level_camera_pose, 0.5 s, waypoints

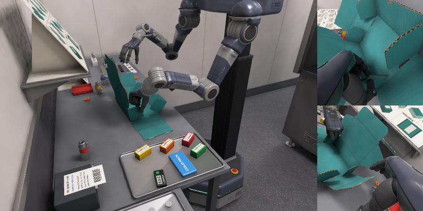R -174 393 1210, -16 94 -30, -43 -34 -83, 96, tips 15 -12 123, 21 101 126, 4 106 125, -12 107 121, -27 102 103. L -119 524 864, -31 94 -15, 44 0 -90, 0, tips 18 -37 106, 19 -51 107, 7 -45 63, -10 -43 56, -22 -42 51. Base. Camera 570, -2 50 87, 100 4 0
R456598552484594470457466417096t500500500i500500500m500500500r500500500l500500500 L470631466469594485544500410000t500500500i500500500m500500500r500500500l500500500 B500500500

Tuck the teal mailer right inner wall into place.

R457607556472589465446455429096t500503501i500502499m500497500r500497500l499501500 L470632466469594485544500410000t502483490i504515488r500501500l501501501
